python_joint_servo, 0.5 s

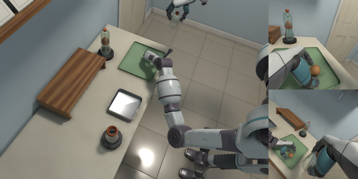R joints 9 104 13 114 90 -45 17, 647 -457 307, 0 0 -100, 97 26 0, 52, tips 21 21 153, 30 93 155, 6 93 155. L joints 56 0 -52 88 11 -57 71, 704 -323 27, -1 -64 -77, -100 1 0, 38, tips 21 -18 153, 22 -98 154, 8 -54 93. Torso joints 460. Base. Camera 492 675 1130, 16 -52 -84, -90 -43 9
right.servo_j([0.159, 1.817, 0.220, 1.995, 1.578, -0.787, 0.296])
right.gripper.move(0.052)
right.move_thumb(0.021, 0.021, 0.153)
right.move_index(0.030, 0.093, 0.155)
right.move_middle(0.006, 0.093, 0.155)
left.servo_j([0.983, 0.000, -0.909, 1.545, 0.198, -0.989, 1.241])
left.gripper.move(0.038)
left.move_thumb(0.021, -0.018, 0.153)
left.move_index(0.022, -0.098, 0.154)
left.move_middle(0.008, -0.054, 0.093)
torso.move(0.460)
base.move(0.000, 0.000, 0.000)

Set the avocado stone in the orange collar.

right.gripper.move(0.037)
right.move_thumb(0.024, 0.051, 0.146)
right.move_index(0.029, 0.074, 0.151)
right.move_middle(0.007, 0.081, 0.151)
left.servo_j([0.983, 0.000, -0.909, 1.545, 0.198, -0.989, 1.242])
left.gripper.move(0.029)
left.move_thumb(0.021, -0.025, 0.153)
left.move_index(0.022, -0.091, 0.154)
